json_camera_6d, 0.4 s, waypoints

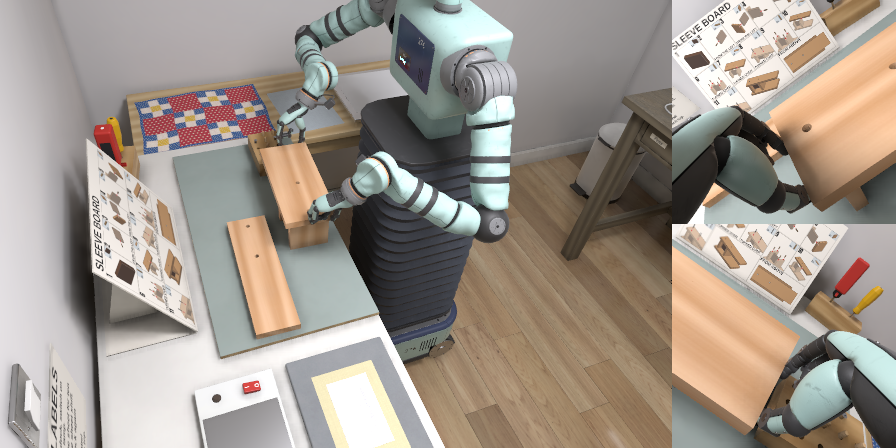R -126 -223 1467, 1 87 50, -95 16 -27, 23, tips 12 15 104, 13 65 105, 5 36 62. L -31 -12 1261, -15 53 84, 94 -17 28, 23, tips 11 -15 104, 13 -64 105, 5 -36 62. Base. Camera 1867, 5 -71 -70
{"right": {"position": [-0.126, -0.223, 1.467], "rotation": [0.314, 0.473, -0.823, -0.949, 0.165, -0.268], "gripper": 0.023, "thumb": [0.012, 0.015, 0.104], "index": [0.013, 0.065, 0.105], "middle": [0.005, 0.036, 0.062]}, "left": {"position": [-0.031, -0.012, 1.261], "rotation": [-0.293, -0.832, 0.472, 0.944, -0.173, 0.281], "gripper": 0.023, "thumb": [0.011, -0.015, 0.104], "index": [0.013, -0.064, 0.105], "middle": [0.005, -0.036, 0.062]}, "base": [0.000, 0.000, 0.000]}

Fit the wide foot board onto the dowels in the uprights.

{"right": {"position": [-0.122, -0.216, 1.466], "rotation": [0.322, 0.458, -0.828, -0.947, 0.169, -0.275], "gripper": 0.008, "thumb": [0.024, 0.017, 0.104], "index": [0.018, 0.060, 0.105], "middle": [0.005, 0.036, 0.062]}, "left": {"position": [-0.033, -0.015, 1.270], "rotation": [-0.283, -0.843, 0.458, 0.946, -0.168, 0.276], "gripper": 0.008, "thumb": [0.026, -0.019, 0.103], "index": [0.016, -0.059, 0.105], "middle": [0.005, -0.036, 0.062]}, "base": [0.000, 0.000, 0.000]}
